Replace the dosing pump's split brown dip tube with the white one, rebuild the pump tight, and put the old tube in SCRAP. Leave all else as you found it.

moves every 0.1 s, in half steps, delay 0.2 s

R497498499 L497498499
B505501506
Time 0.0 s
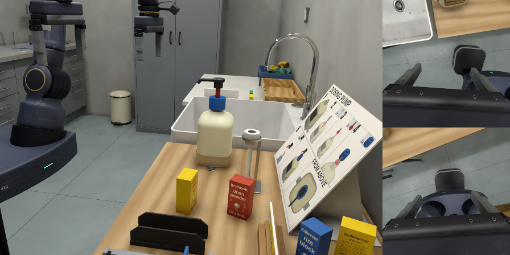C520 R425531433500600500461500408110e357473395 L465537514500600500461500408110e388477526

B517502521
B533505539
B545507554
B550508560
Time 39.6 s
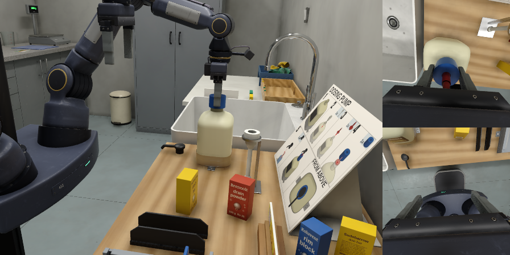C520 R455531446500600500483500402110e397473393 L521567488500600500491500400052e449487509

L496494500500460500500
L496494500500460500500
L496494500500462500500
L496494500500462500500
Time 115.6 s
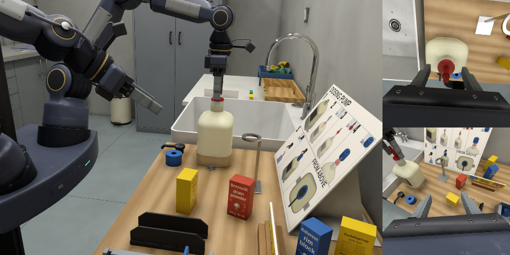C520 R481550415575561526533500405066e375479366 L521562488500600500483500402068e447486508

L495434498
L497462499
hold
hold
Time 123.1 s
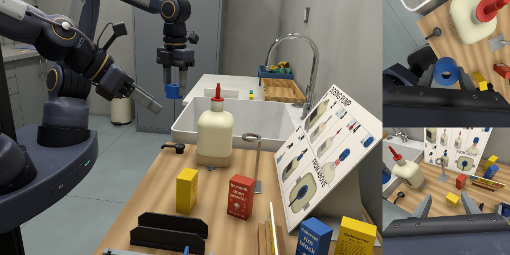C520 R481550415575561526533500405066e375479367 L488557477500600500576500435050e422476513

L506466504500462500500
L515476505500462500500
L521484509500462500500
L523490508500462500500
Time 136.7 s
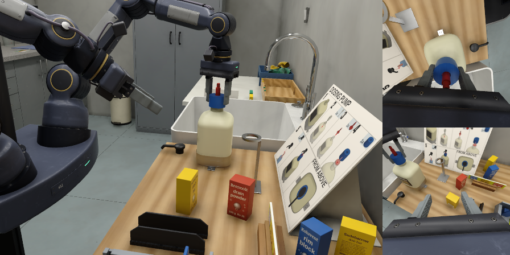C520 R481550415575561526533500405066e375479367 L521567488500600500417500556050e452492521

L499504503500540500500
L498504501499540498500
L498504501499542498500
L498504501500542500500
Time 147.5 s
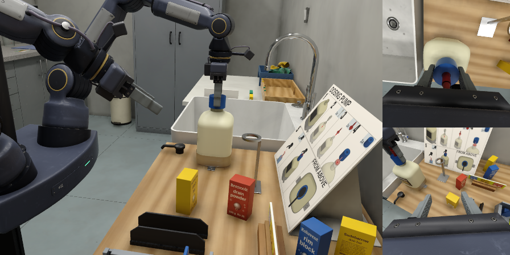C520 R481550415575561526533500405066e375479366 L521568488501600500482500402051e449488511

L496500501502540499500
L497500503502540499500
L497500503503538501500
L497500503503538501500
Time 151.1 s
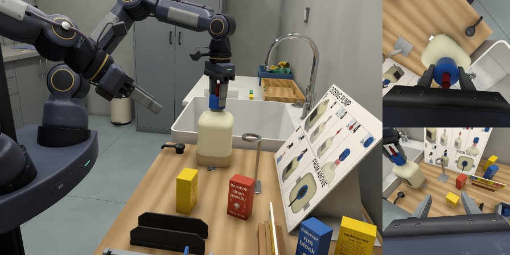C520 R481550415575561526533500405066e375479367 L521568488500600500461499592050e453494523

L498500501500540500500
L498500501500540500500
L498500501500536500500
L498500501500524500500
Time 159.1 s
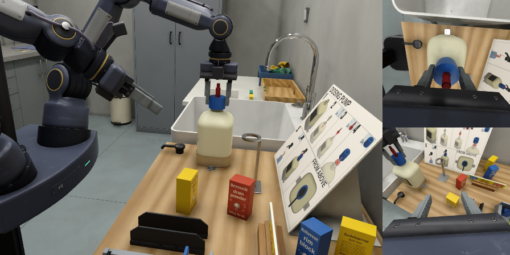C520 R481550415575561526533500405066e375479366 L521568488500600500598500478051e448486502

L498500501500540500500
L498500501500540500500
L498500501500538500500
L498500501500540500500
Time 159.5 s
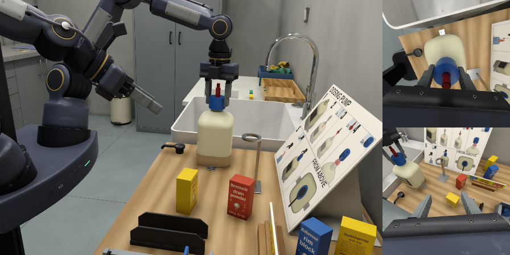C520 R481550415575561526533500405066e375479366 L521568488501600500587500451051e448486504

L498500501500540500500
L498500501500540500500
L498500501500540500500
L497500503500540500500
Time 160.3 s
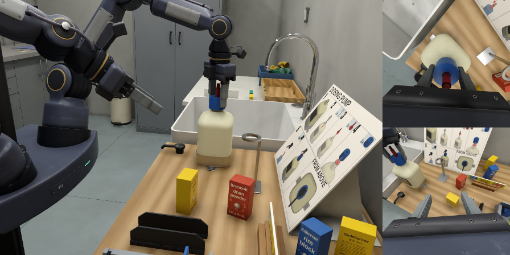C520 R481550415575561526533500405066e375479366 L521568488501600500546500411051e449487507

L498500501501540502500
L498500501500540500500
L499500503502540499500
L499500503502540499500
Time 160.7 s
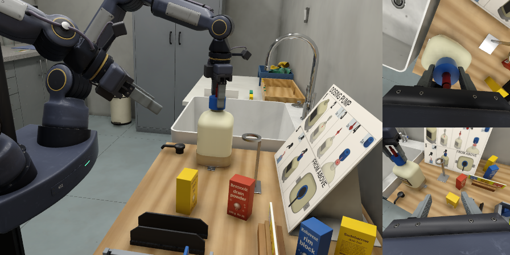C520 R481550415575561526533500405066e375479366 L521568488500600500519500402051e449487509

L498500501500540500500
L498500501500540500500
L498500501502538499500
L499500503502538499500
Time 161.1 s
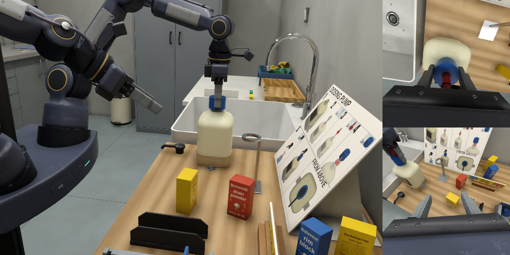C520 R481550415575561526533500405066e375479366 L521569488500600499490500401051e449488511

L499500503502540499500
L497500503502540499500
L496500501502540499500
L496500501502540499500
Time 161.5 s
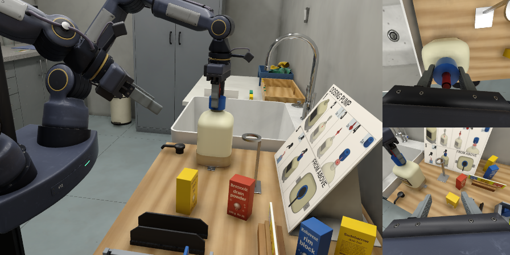C520 R481550415575561526533500405066e375479367 L521569488500600499463500407051e450488512

L496500501502540499500
L496500501502540499500
L496500501502540499500
L497500503502540499500
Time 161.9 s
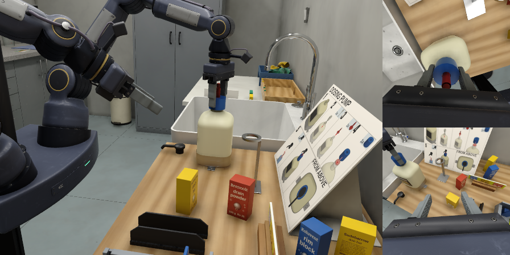C520 R481550415575561526533500405066e375479366 L521569488500600499438500422051e450489513

L499500503502540499500
L499500503502540499500
L499500503502540499500
L499500503502540499500
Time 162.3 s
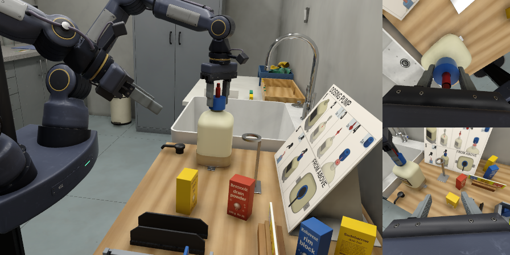C520 R481550415575561526533500405066e375479366 L521569488500600499418500443051e450490515

L497500503502538499500
L497500503502522499500
L497500503502508499500
hold
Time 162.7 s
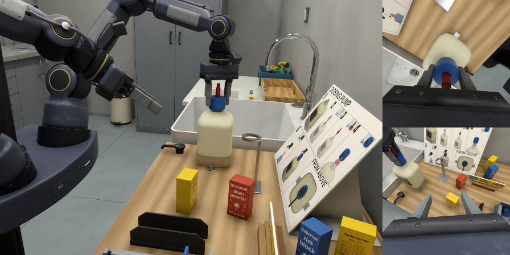C520 R481550415575561526533500405066e375479366 L521569488500600499406499467051e451490516

hold
L499500503502510499500
L499500503502522499500
L499500503502526499500
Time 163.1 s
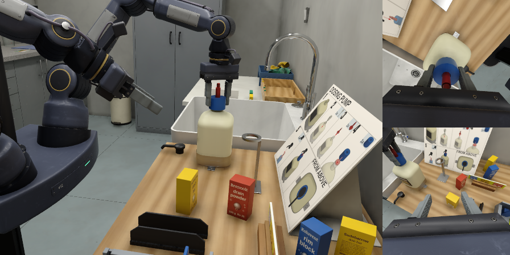C520 R481550415575561526533500405066e375479366 L521569488500600499405499469051e451490516

L499500503502526499500
hold
hold
L499500503499502498500
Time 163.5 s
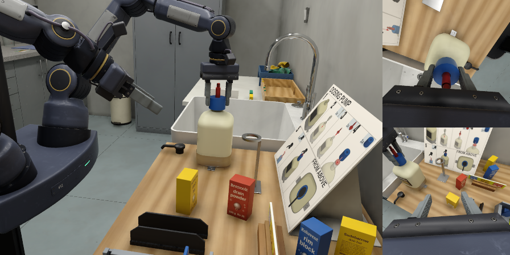C520 R481550415575561526533500405066e375479366 L521569488499600500401499487051e451491517

hold
hold
L499500503502510499500
L499500503502522499500
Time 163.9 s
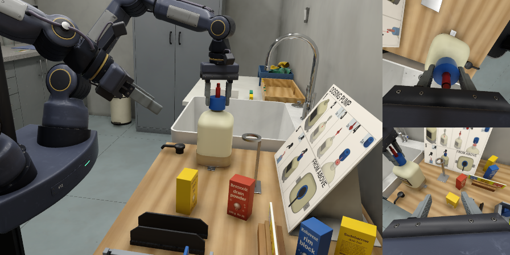C520 R481550415575561526533500405066e375479366 L521569488500600500401500488051e451491517

L499500503502528499500
L499500503500526500500
L498500501500518500500
hold
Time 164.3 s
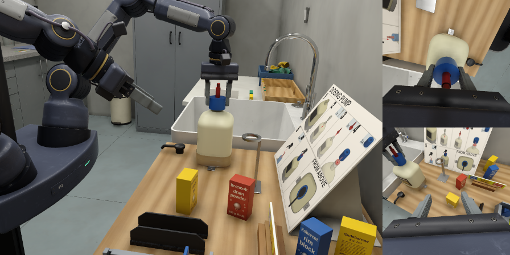C520 R481550415575561526533500405066e375479366 L521569488500600500400500502050e451491518

hold
L498500501500510500500
L498500501500518500500
L498500501500524500500
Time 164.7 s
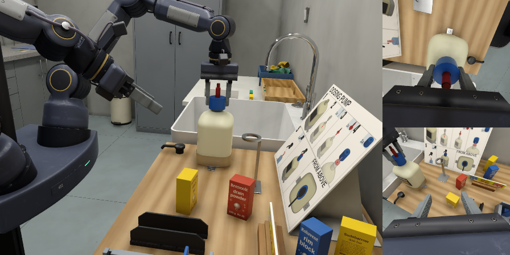C520 R481550415575561526533500405066e375479367 L521569488500600500400500508050e451491518

L497500499500524500500
hold
hold
L497500499
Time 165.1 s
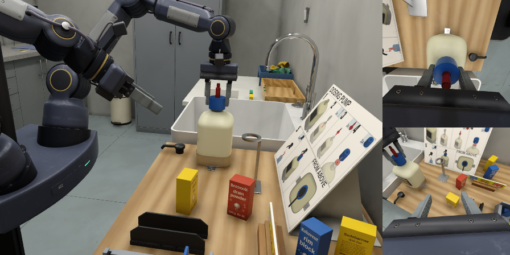C520 R481550415575561526533500405066e375479367 L521569488500600500402500521050e452491519

hold
L497500499500506500500
L497500499500508500500
L497500499500510500500
L497500499500512500500
L497500499500514500500
hold
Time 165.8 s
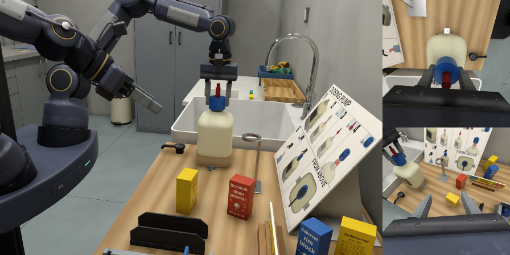C520 R481550415575561526533500405066e375479366 L521569488500600501403500522050e452492519

hold
L498500501498506501517
hold
L498500501500506500500
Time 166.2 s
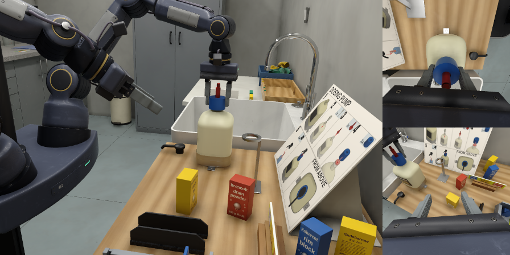C520 R481550415575561526533500405066e375479366 L521569488500600501403500525051e452492519

hold
L497494499
L497480499
L497462499499496498500
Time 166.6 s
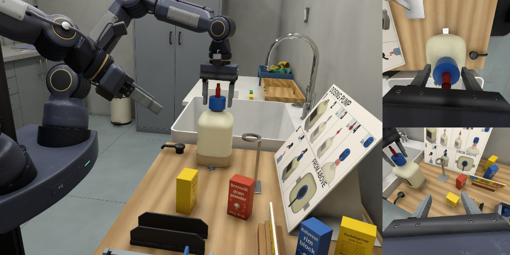C520 R481550415575561526533500405066e375479366 L521569488500600500404499528068e452492519

L498446501500484500500
L498438501500472500500
L498442501500464500500
L498448501500462500500
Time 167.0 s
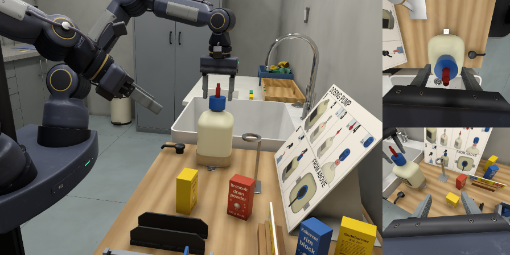C520 R481550415575561526533500405066e375479366 L521562488500600500403500523068e450490518

L496452501500462500500
L496456501500466500500
L496470501500478500500
hold
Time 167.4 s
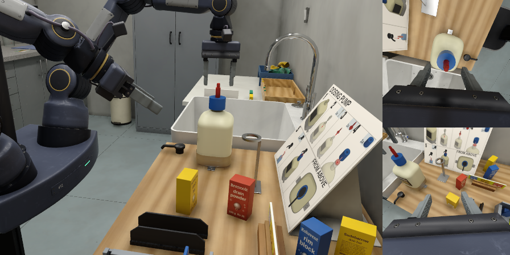C520 R481550415575561526533500405066e375479366 L521552488500600500400500497068e448489517

L497498499500498500500
hold
hold
L485494506500486500500
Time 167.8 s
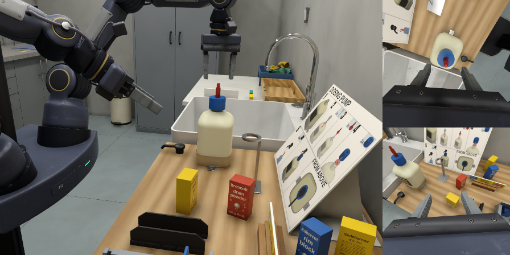C520 R481550415575561526533500405066e375479366 L521548488500600500401500487068e448488516

L472490511500470500500
L458492514499462498500
L455496516500462500493
L453500516500462500500
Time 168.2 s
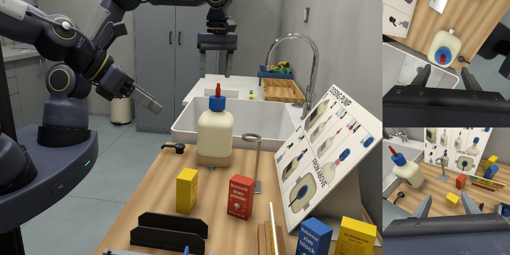C520 R481550415575561526533500405066e375479366 L517547489500600500404500474068e445486517

L455500516500462500500
L452500515500462500500
L452500515500462500500
L455500516500464500500
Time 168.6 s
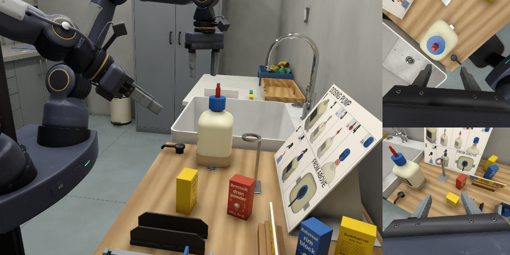C520 R481550415575561526533500405066e375479367 L508547493500600500414500448061e436482520

L455500516500462500500
L453500516500462500500
L453502516500462500500
L460514513501462502500
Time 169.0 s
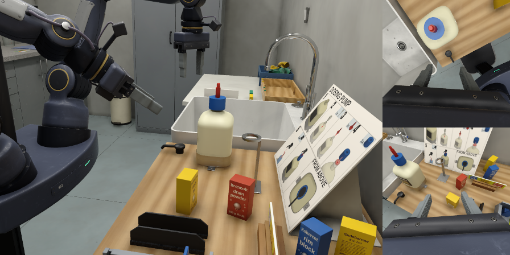C520 R481550415575561526533500405066e375479367 L500547495501600500429500429061e427479522

L469532510501462502500
L483554507500464500500
L493570505499464498500
L498580501500462500500
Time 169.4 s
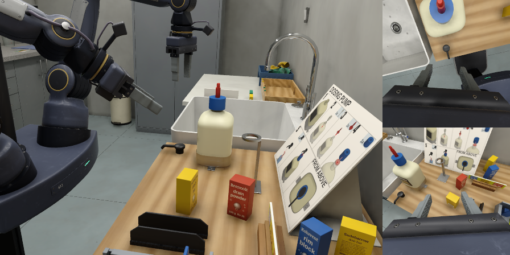C520 R481550415575561526533500405066e375479367 L492552498500600500454500411061e420478524

L500582500500464500500
L498588501500474500500
L498588501500484500500
L498586501
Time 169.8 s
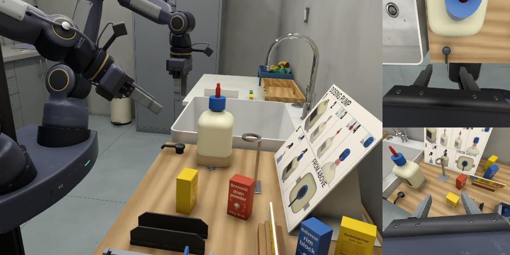C520 R481550415575561526533500405066e375479367 L492569499500600500478500402061e424479523

L498588501499498498500
L498590501
L499588498
L499588498e559530496
